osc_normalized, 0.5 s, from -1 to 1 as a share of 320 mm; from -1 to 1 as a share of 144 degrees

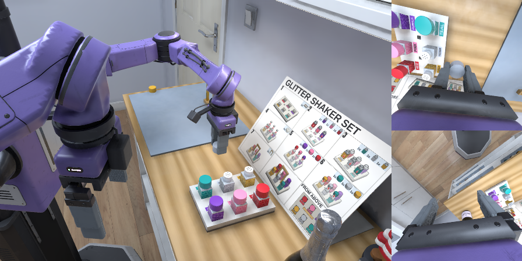R 334 -260 323, 0 0 -100, 0 100 0, 94. L 502 135 120, 0 1 -100, -41 91 1, 34. Base. Camera 490 -527 654, -7 81 -59, 100 9 1

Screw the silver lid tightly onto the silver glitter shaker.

[0.000, 0.000, 0.000, 0.000, 0.000, 0.000, -1.00, 0.075, -0.175, -0.044, -0.001, 0.000, 0.239, 0.49, 0.000, 0.000, 0.000]
